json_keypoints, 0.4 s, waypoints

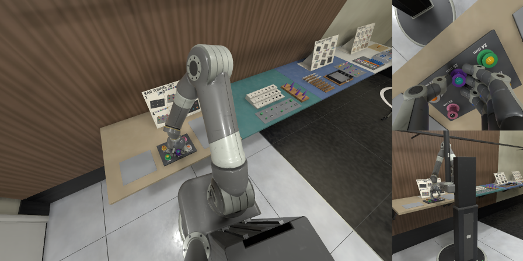R 432 142 44, 0 0 -100, 47 88 0, 28, tips 0 -24 174, 30 18 176, 0 27 178, -30 18 176. Base. Camera 9 137 871, 55 -16 -82, -28 -96 0
{"arm": {"points": [431.8, 141.6, 164.2, 420.6, 120.8, 44.1, 443.4, 163.2, 44.3], "thumb": [0.0, -24.0, 174.5], "index": [30.3, 18.5, 175.9], "middle": [0.0, 27.4, 178.2], "ring": [-30.3, 18.2, 175.8]}, "base": [0.0, 0.0, 0.000]}

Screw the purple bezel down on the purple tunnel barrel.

{"arm": {"points": [431.6, 143.7, 164.1, 415.1, 141.7, 44.1, 448.1, 146.6, 44.1], "thumb": [0.0, -18.8, 173.0], "index": [30.3, 20.1, 176.4], "middle": [0.0, 19.4, 176.2], "ring": [-30.3, 19.7, 176.5]}}
